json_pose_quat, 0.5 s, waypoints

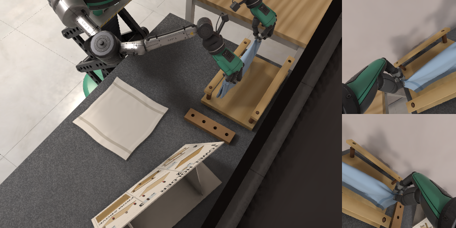R 705 -93 180, 7 0 -100, 100 0 7, 1, tips 15 36 126, 25 51 126, 7 54 126, -10 43 56, -22 42 51. L 702 144 179, 6 0 -100, -100 0 -6, 0, tips 16 -34 125, 25 -48 125, 6 -48 125, -10 -43 56, -22 -42 51. Base. Camera 924 -774 1077, -30 42 -86, 82 57 0
{"right": {"position": [0.705, -0.093, 0.180], "rotation": [0.023, 0.706, 0.708, 0.026], "gripper": 0.001, "thumb": [0.015, 0.036, 0.126], "index": [0.025, 0.051, 0.126], "middle": [0.007, 0.054, 0.126], "ring": [-0.010, 0.043, 0.056], "little": [-0.022, 0.042, 0.051]}, "left": {"position": [0.702, 0.144, 0.179], "rotation": [0.022, -0.706, 0.707, -0.022], "gripper": 0.000, "thumb": [0.016, -0.034, 0.125], "index": [0.025, -0.048, 0.125], "middle": [0.006, -0.048, 0.125], "ring": [-0.010, -0.043, 0.056], "little": [-0.022, -0.042, 0.051]}, "base": [0.000, 0.000, 0.000]}

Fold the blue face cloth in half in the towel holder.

{"right": {"position": [0.755, -0.093, 0.178], "rotation": [0.066, 0.703, 0.705, 0.066], "gripper": 0.000, "thumb": [0.016, 0.053, 0.121], "index": [0.023, 0.045, 0.124], "middle": [0.006, 0.046, 0.123], "ring": [-0.011, 0.043, 0.056]}, "left": {"position": [0.753, 0.145, 0.181], "rotation": [0.065, -0.703, 0.705, -0.066], "thumb": [0.017, -0.049, 0.120], "index": [0.023, -0.043, 0.123], "middle": [0.005, -0.044, 0.123]}}
